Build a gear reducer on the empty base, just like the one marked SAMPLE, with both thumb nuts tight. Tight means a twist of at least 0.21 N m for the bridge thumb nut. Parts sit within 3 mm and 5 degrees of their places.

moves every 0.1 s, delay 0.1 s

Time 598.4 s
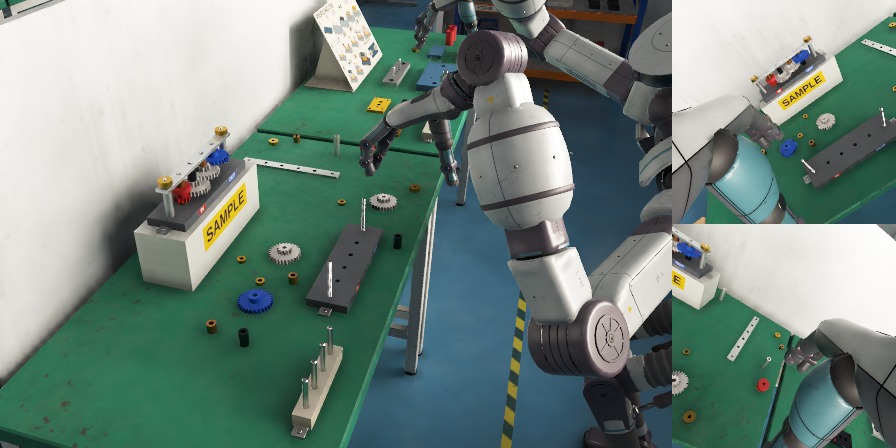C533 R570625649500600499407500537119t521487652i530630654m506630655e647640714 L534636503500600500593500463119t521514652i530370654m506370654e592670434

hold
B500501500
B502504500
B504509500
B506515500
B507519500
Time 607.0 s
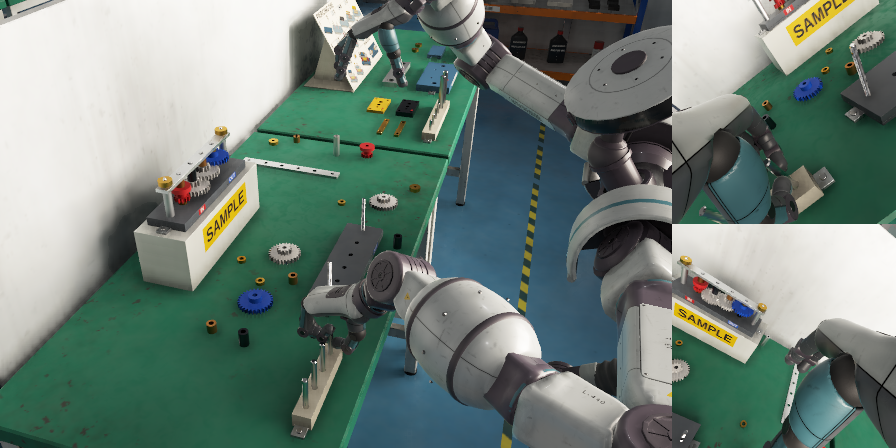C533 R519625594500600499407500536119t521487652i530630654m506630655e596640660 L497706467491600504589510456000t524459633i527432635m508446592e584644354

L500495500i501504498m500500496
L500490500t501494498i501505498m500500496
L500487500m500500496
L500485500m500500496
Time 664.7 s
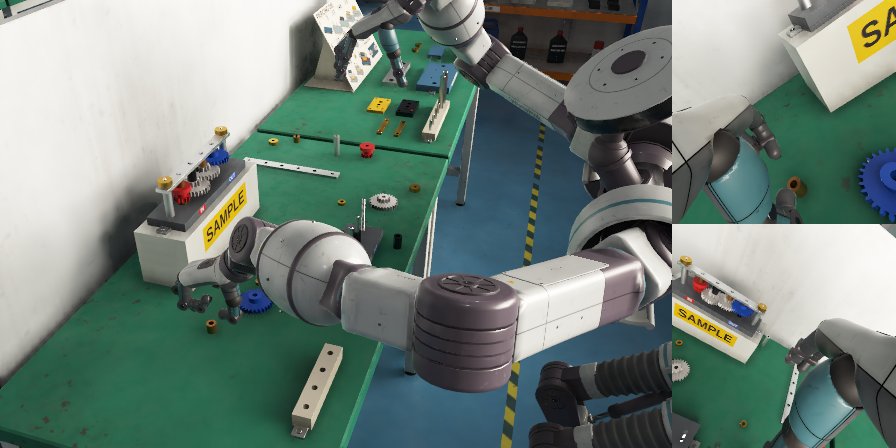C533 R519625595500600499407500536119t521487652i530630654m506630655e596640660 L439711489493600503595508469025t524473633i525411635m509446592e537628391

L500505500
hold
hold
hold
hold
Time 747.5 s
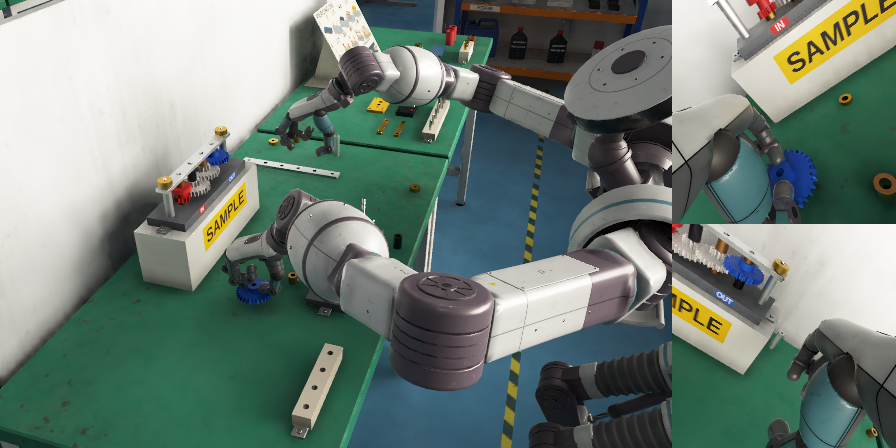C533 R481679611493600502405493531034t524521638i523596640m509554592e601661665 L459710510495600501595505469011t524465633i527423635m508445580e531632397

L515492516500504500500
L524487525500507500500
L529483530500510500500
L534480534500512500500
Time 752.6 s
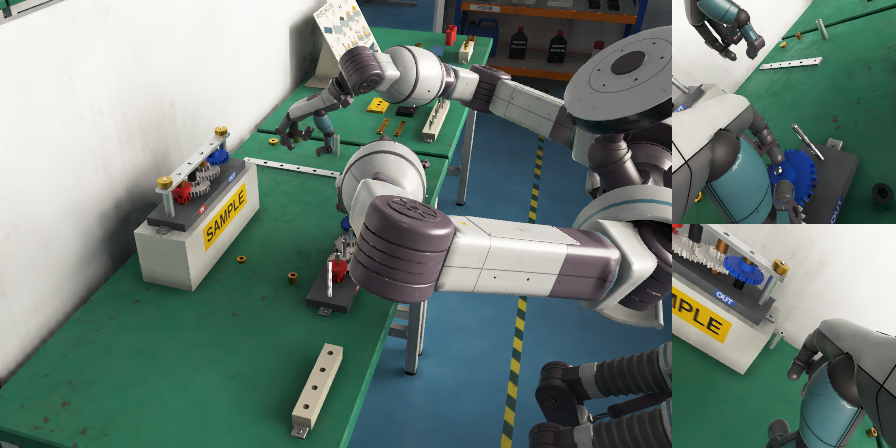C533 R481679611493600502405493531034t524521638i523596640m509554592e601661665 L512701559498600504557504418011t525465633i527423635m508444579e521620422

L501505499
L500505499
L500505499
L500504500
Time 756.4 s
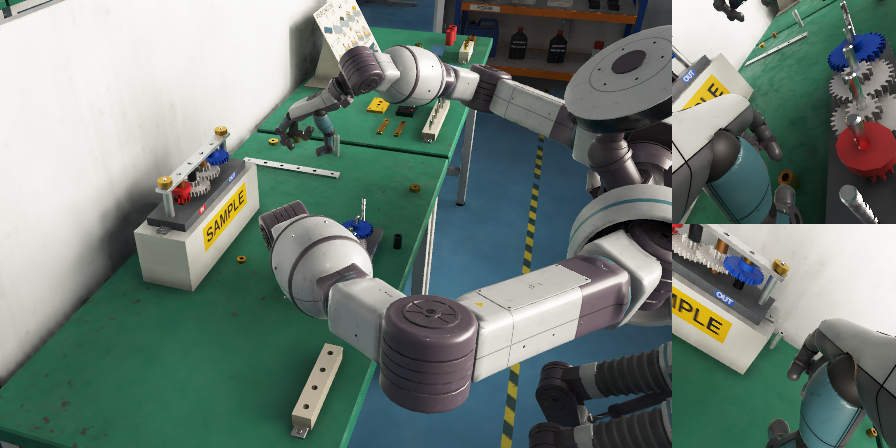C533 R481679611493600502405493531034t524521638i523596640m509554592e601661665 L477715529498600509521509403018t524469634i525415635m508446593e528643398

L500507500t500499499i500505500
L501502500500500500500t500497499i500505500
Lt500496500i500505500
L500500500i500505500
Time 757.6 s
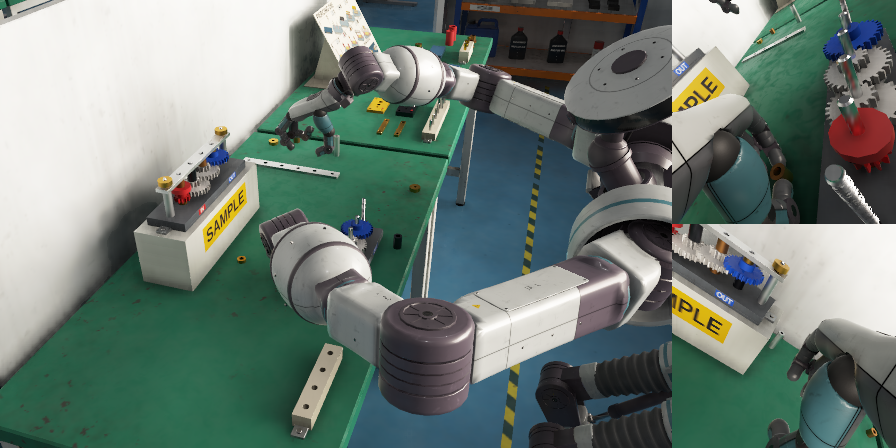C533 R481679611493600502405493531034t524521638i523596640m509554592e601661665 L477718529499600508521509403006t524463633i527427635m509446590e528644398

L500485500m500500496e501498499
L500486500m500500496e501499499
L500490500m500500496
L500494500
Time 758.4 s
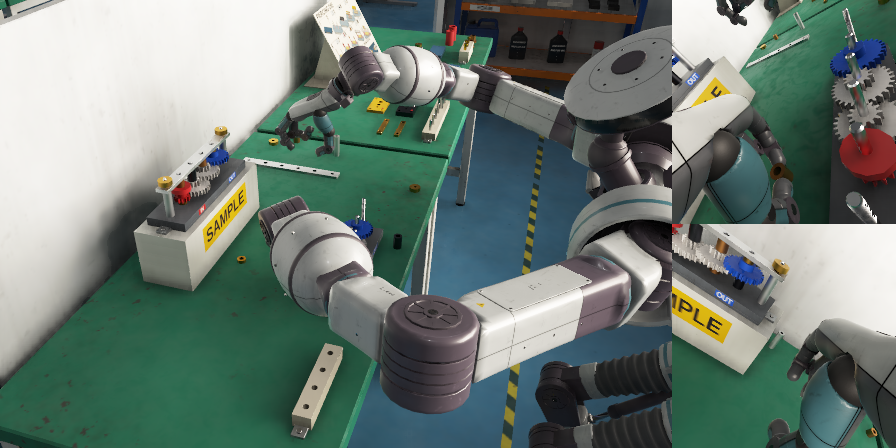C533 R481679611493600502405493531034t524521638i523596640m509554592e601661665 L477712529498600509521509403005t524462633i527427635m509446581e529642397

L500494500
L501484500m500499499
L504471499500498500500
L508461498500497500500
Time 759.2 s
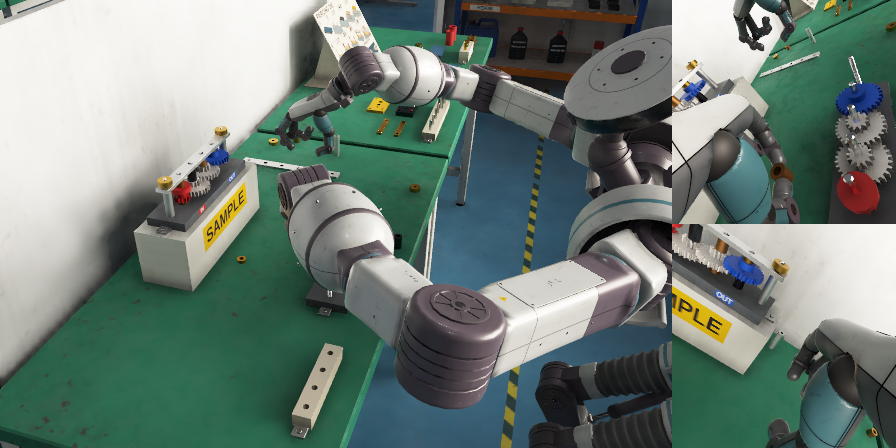C533 R481679611493600502405493531034t524521638i523596640m509554592e601661665 L485692527498600509529509405006t524462633i527427635m509444579e534635393

L533493492500494499500
L525500494500495500500
L517505496
L510506498
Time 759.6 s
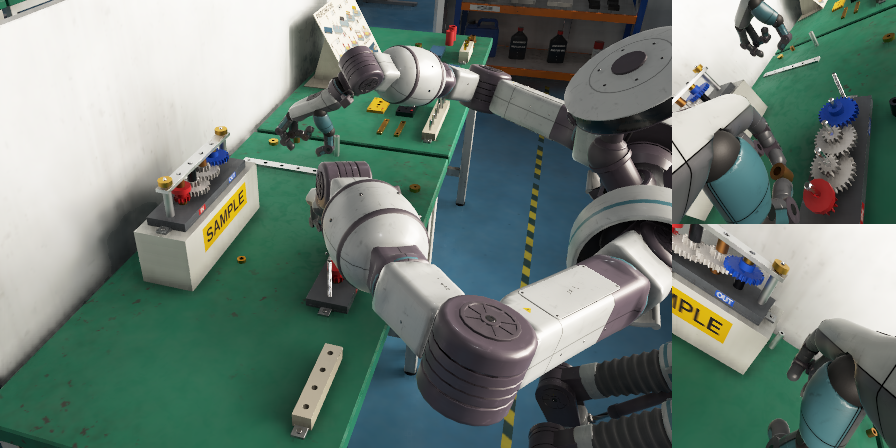C533 R481679611493600502405493531034t524521638i523596640m509554592e601661665 L498689524497600509537509408006t524462633i527427635m509444579e540633386

L504505499500500499500
hold
L500501500
hold
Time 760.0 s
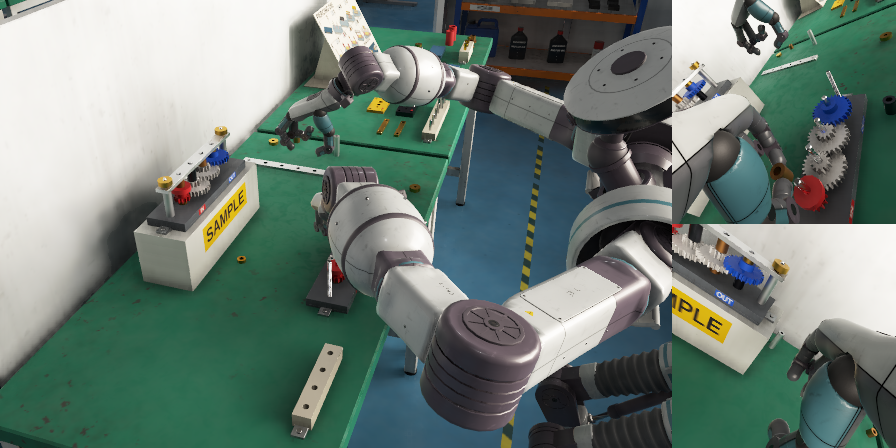C533 R481679611493600502405493531034t524521638i523596640m509554592e601661665 L499691523498600509537509408006t524462633i527427635m509444579e541634385

hold
L502503501499500501500
L504507502
L504508502
L502507501
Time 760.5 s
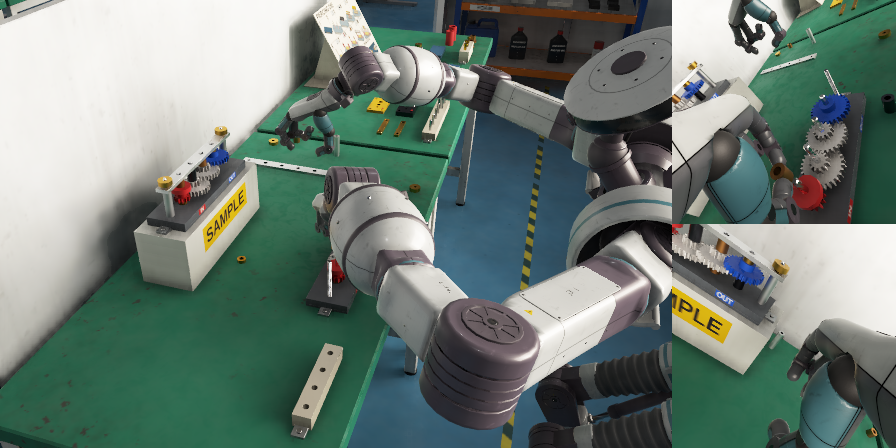C533 R481679611493600502405493531034t524521638i523596640m509554592e601661665 L500692523497600508537508408006t524462633i527427635m509444579e541634385

L500505500
L500505500
L500505500
L500505500
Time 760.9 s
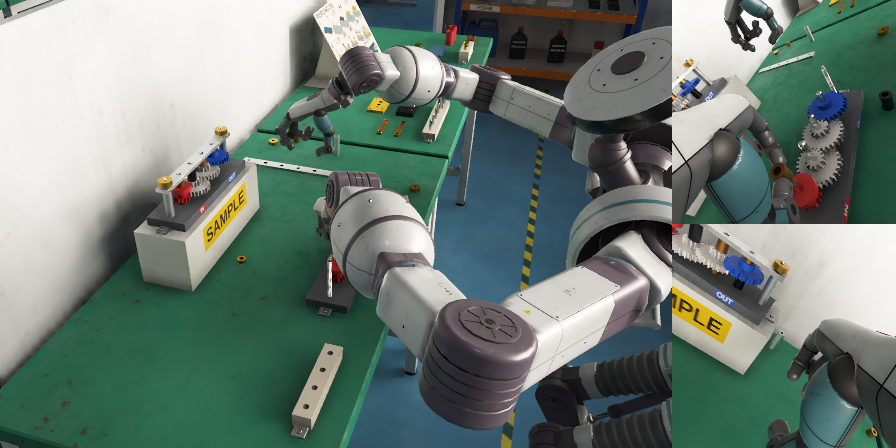C533 R481679611493600502405493531034t524521638i523596640m509554592e601661665 L501695524497600508537508408006t524462633i527427635m509444579e540635385

L500504500
L500503500
hold
L500501500
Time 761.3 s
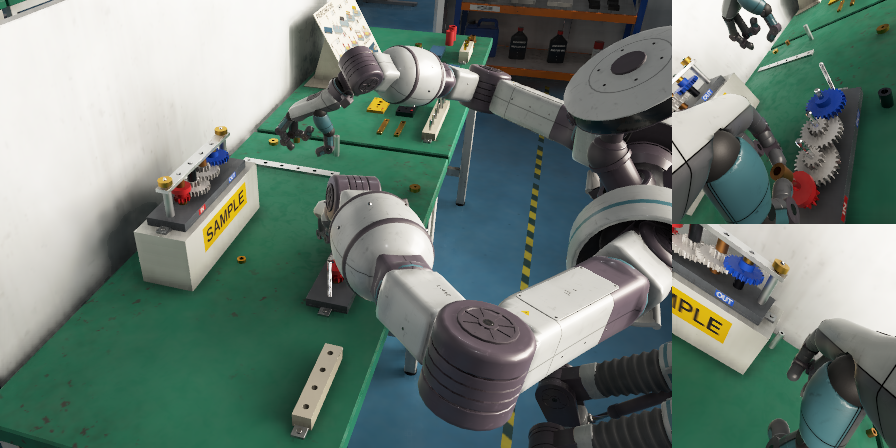C533 R481679611493600502405493531034t524521638i523596640m509554592e601661665 L501696524497600508537508408006t524462633i527427635m509444579e540635385

hold
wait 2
L500507500
L501514500
L501515500
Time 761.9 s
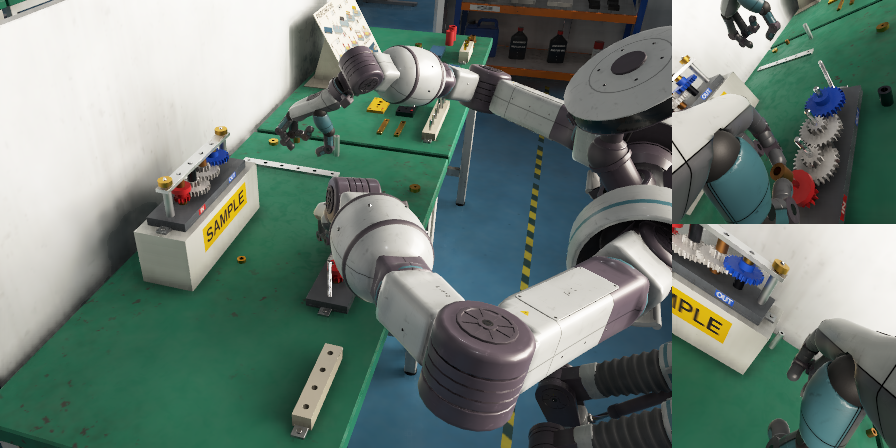C533 R481679611493600502405493531034t524521638i523596640m509554592e601661665 L501699524497600508537508408006t524462633i527427635m509444579e540636385

L500510500
L499506500e499505499
L500505500
hold
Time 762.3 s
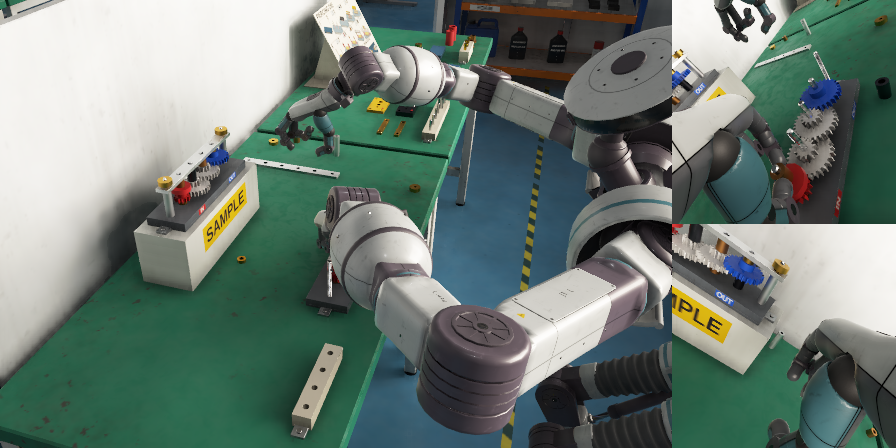C533 R481679611493600502405493531034t524521638i523596640m509554592e601661665 L501702524497600508537508408006t524462633i527427635m509444579e540637385

hold
L500500500t502495499
hold
hold
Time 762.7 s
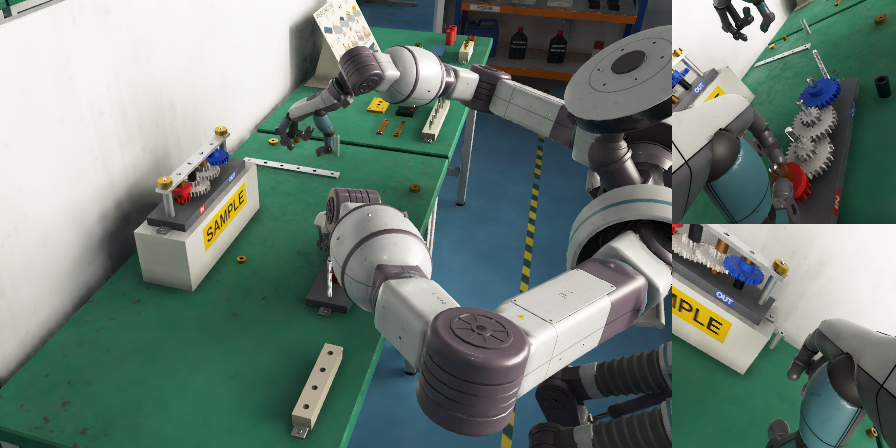C533 R481679611493600502405493531034t524521638i523596640m509554592e601661665 L501703524497600508537508408006t525462633i527427635m509444579e539637385

L500501500t500497499i500503499
Lt499500500i500501500
Lt499501500i500499500
L500498500
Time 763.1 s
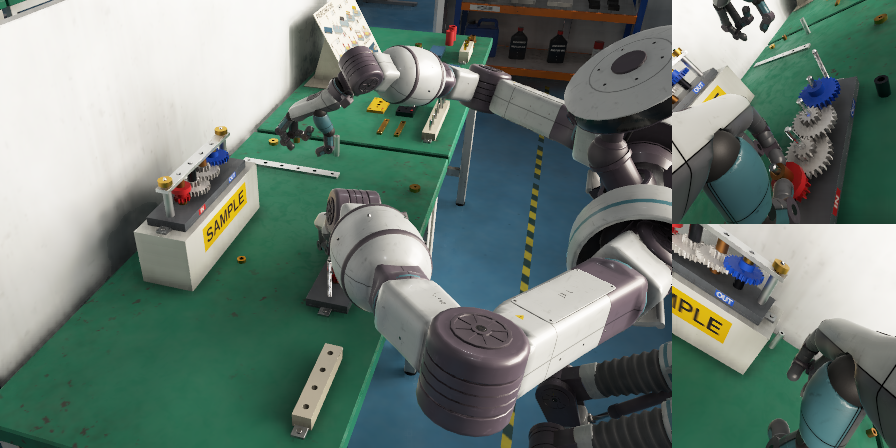C533 R481679611493600502405493531034t524521638i523596640m509554592e601661665 L501703524497600508537508408008t524463633i527427635m509444579e539637385

L500494500t500501499i500499499
L499487500t500501499i500499499
L498476501t500505500i499495500m500500501
L494467503499502500500t500508500i498489500m500501506
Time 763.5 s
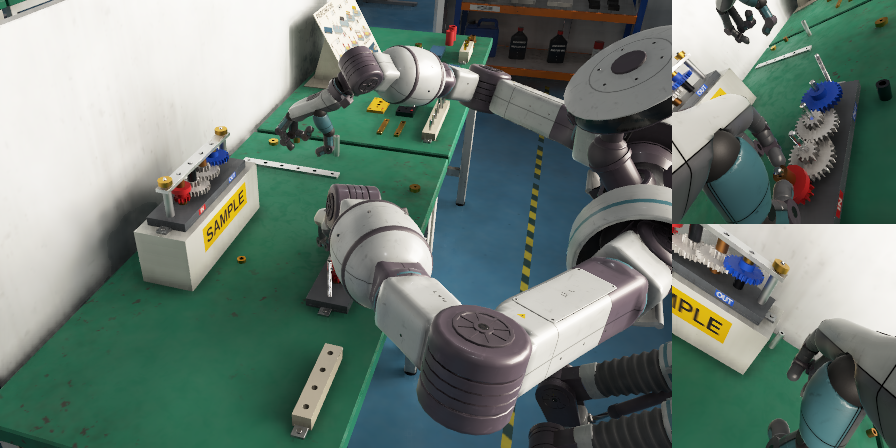C533 R481679611493600502405493531034t524521638i523596640m509554592e601661665 L501700524497600508537508408010t524464632i527425635m509444579e540637385

L481469510499506500500t500510502i498488501m500502509e491491512
L466478516499509500500t500505500i499491500m500502509
L456495520500512499500t500501500m500500507
L453507521500513499500t500498500m500499505
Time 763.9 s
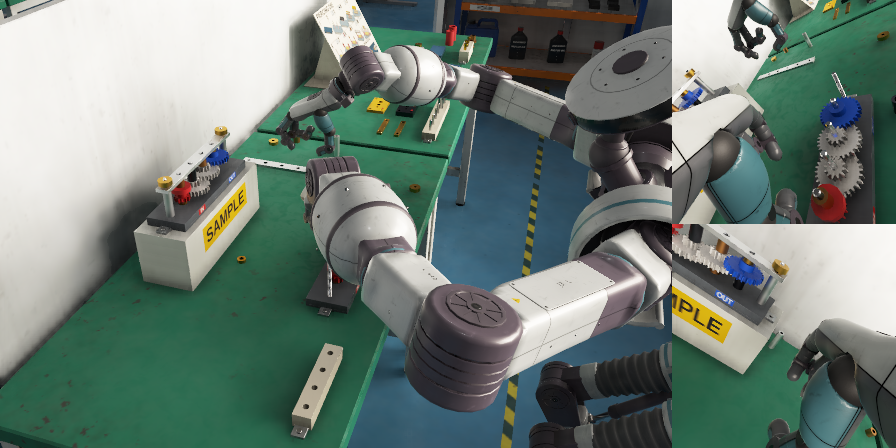C533 R481679611493600502405492531034t524521638i523596640m509554592e601661665 L491689528497600507529507405024t524474633i525413635m509446588e537633390

L454518521500514500500
L455521520499514500500t500499500m500500502e471517539
L455522520499515500500
L456524520500515500500
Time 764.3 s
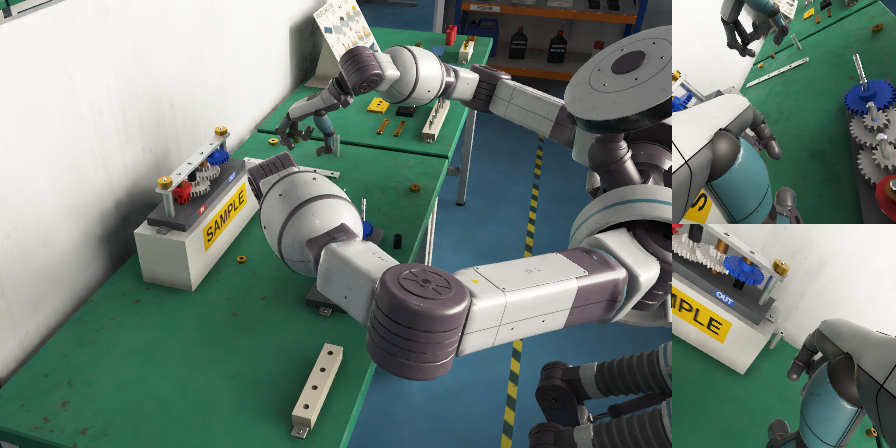C533 R481679611493600502405493531034t524521638i523596640m509554592e601661665 L471697537500600506507506400023t524472633i525412635m509446593e522638409

L456525520500514501500
L458525519500512501500
L463523517499510501500
L470521514499508501500
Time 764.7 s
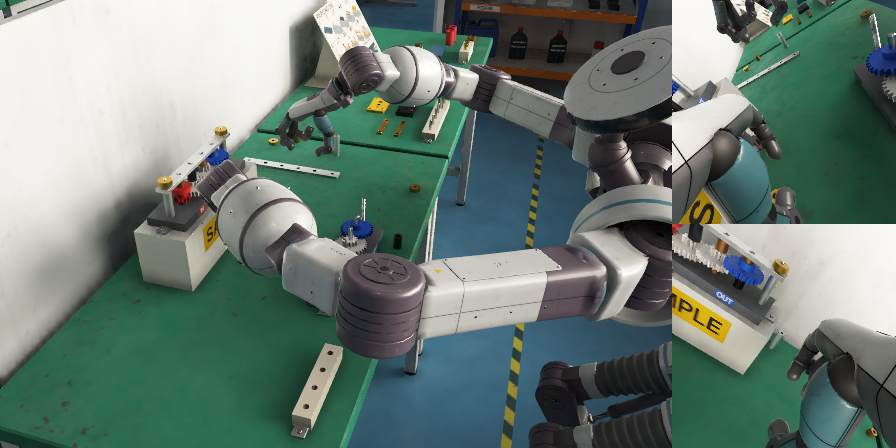C533 R481679611493600502405493531034t524521638i523596640m509554592e601661665 L456705544502600507490507401023t524472633i525412635m509446593e515644423

L478518510500506501500
L485514506500504501500
L491511503
L496506502
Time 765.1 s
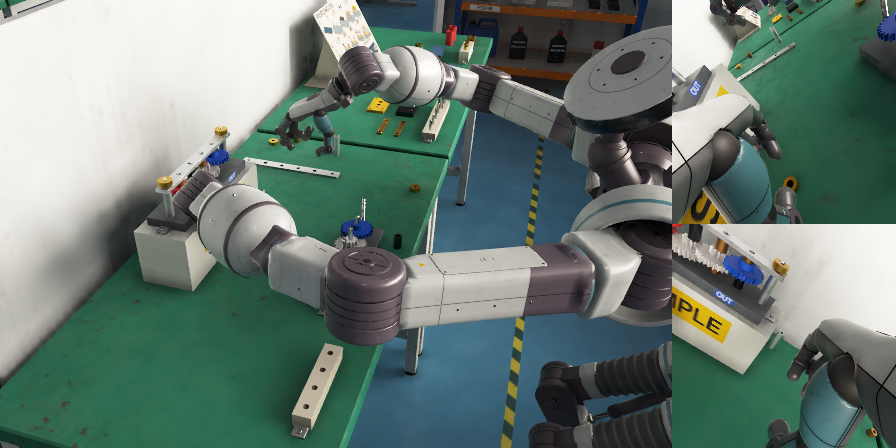C533 R481679611493600502405493531034t524521638i523596640m509554592e601661665 L447712548502600506482506402023t524472633i525412635m509446593e511650435

L498504501
hold
hold
hold
L501505500t500498500i500502500
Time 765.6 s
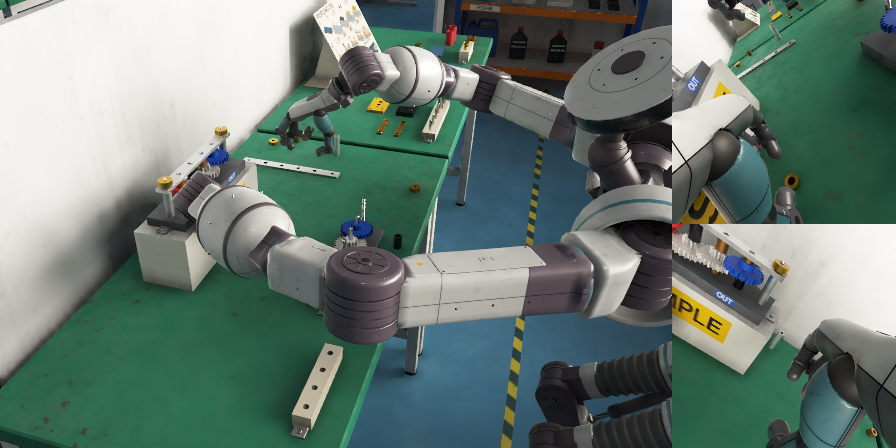C533 R481679611493600502405493531034t524521638i523596640m509554592e601661665 L447714548501600506482506402023t524472633i525412635m509446593e510651436

L501510500t500495500i500505500
L500514499
L499512500i500505500
L500509500t500498500i500505500
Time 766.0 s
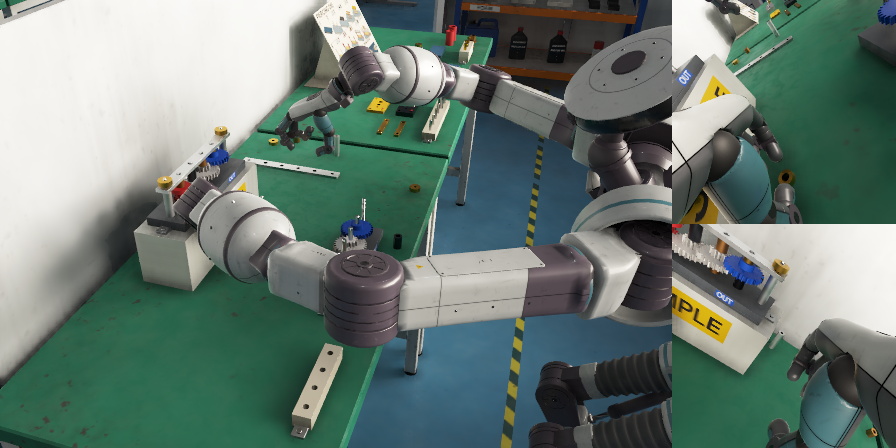C533 R481679611493600502405493531034t524521638i523596640m509554592e601661665 L447718548501600506482506402017t524468633i525416635m509446593e510653436

L500505500i500505500
L500503500t500498500i501505500
L500501500t500497500i501505500
Lt500497500i500505500
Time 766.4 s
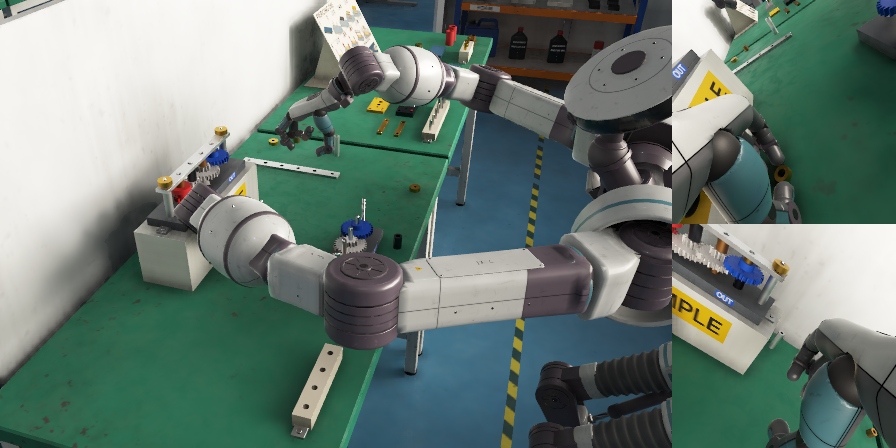C533 R481679611493600502405493531034t524521638i523596640m509554592e601661665 L447720548501600506482506402010t524465633i527423635m509446593e510654436

Lt500497500i500505500
Lt500497500i500505500
Lt500499500i500500501
Lt501495497i501505497m500500498
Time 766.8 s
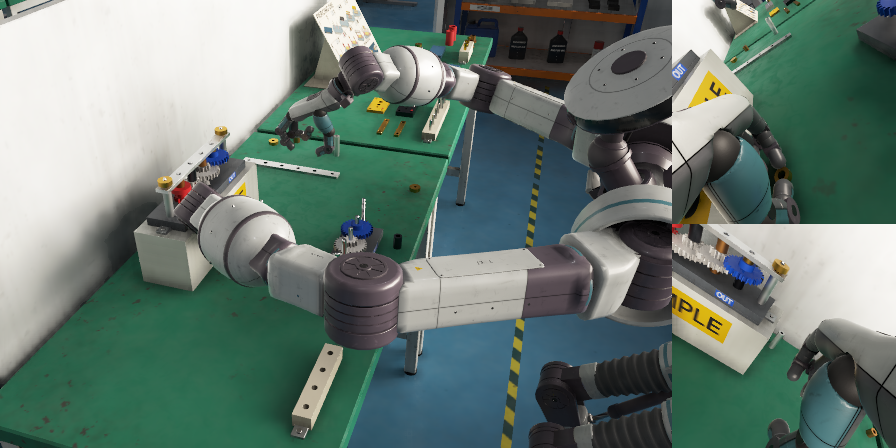C533 R481679611493600502405493531034t524521638i523596640m509554592e601661665 L447719548501600506482506402006t524463634i527427636m509446593e510654436

Lt501489495i502511494m500501496
Lt502484493i503516491
Li503515492m500500496
L500498500t502483493i503517491m500500496
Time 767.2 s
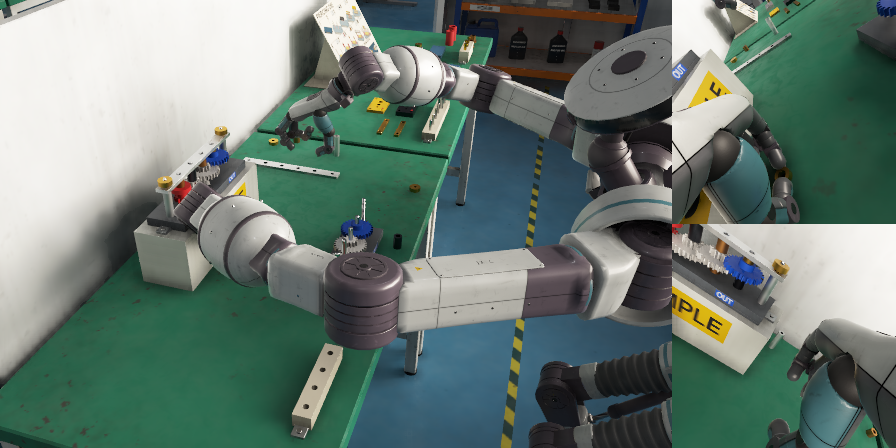C533 R481679611493600502405493531034t524521638i523596640m509554592e601661665 L447719548501600506482506402004t524461633i527428635m509447589e510654436

L500496500m500500496
L500493500m500500496
L500490500m500500496
L500489500
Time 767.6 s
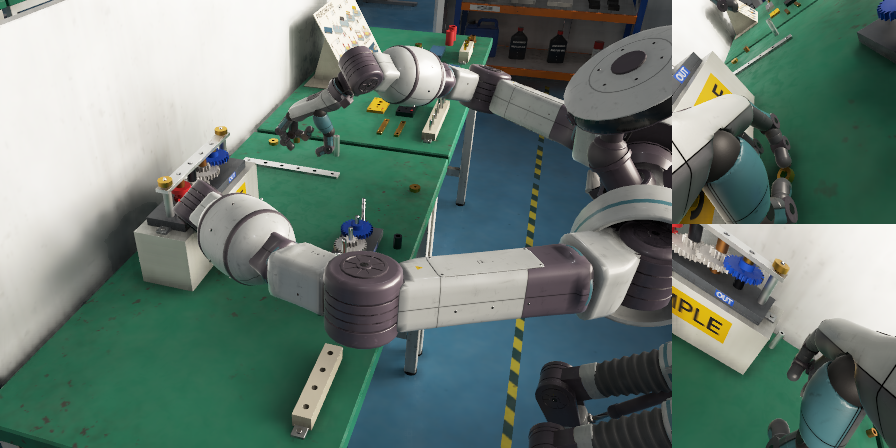C533 R481679611493600502405493531034t524521638i523596640m509554592e601661665 L447717548501600506482506402003t522461633i534429636m509446583e510653436

L500489500t505483492m500500496
L500491500
L500493500
Lt507483492i497516490m500498499
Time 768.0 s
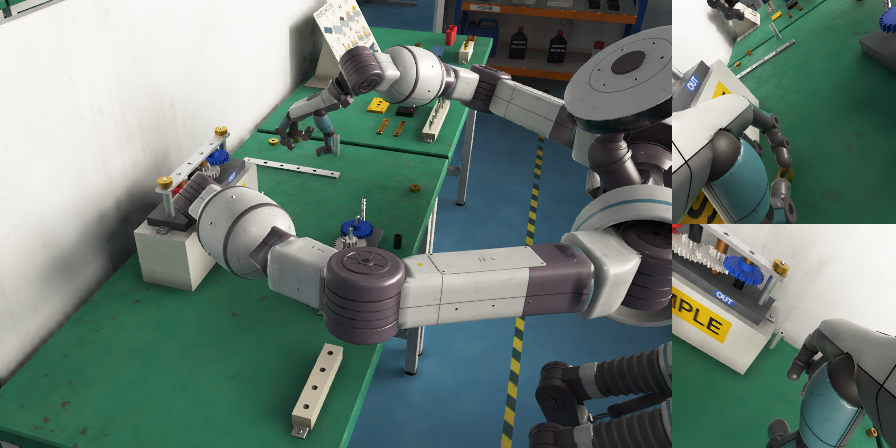C533 R481679611493600502405493531034t524521638i523596640m509554592e601661665 L447713548501600506482506402003t522461633i534429636m509446580e510651436

hold
hold
Li503515491
Lt501484492i503514492m500500499
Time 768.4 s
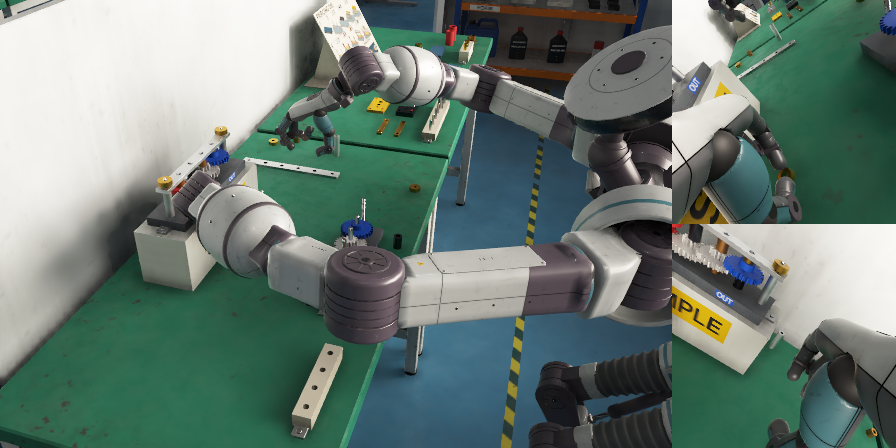C533 R481679611493600502405493531034t524521638i523596640m509554592e601661665 L447713548501600506482506402005t527461634i527429636m509444579e510651436

L505498501t501488494i502510494m500499497
L514494503500498500500t500492496i501507496m500499498
L525490505500495500500
L534486506500492500500m500500501e508485477
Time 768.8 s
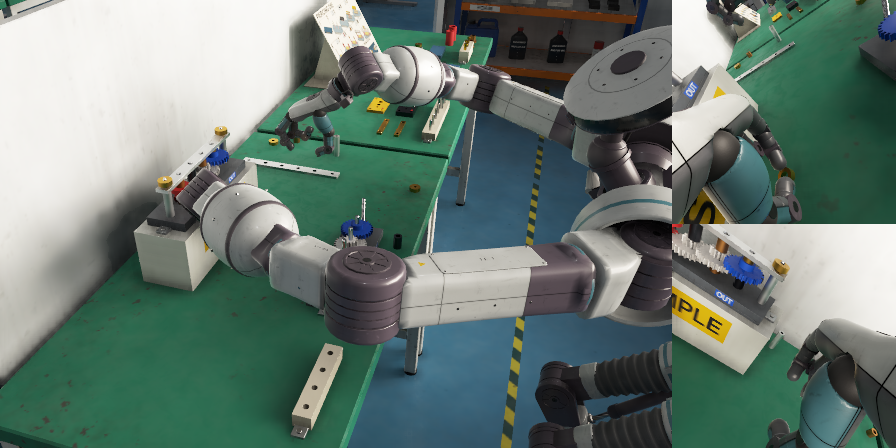C533 R481679611493600502405493531034t524521638i523596640m509554592e601661665 L450712549501600506484506401005t527461634i527429636m509443577e511650435

L541484507500490500500t501490495i502509495e510483474
L545481508500489500500t501488494i502510494m500501501
L547481509500487500500t501487494i503512493
L548480510501486501500t501485493i503513492
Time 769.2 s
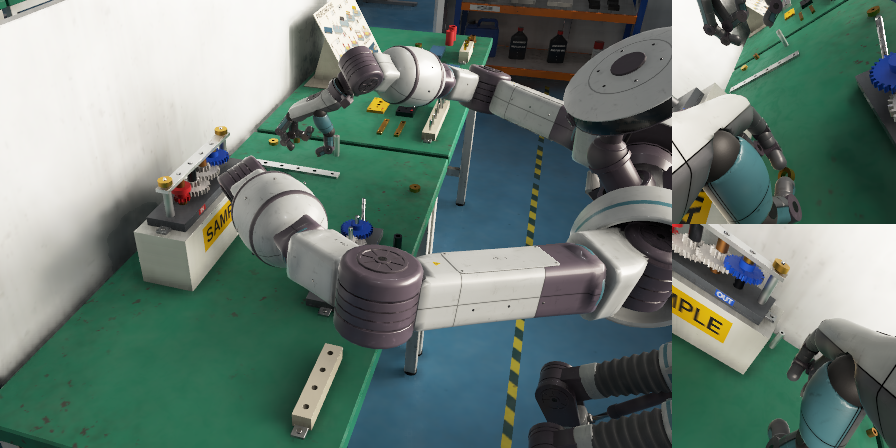C533 R481679610493600502405493531034t524521638i523596640m509554592e601661665 L467705552500600505498505400005t526461634i527428636m509444578e514642425

L548481509501486501500t501483492i503515491
L548481509500486500500i502516490
L548482509500486500500t501483491e512465496
L548482510500487500500
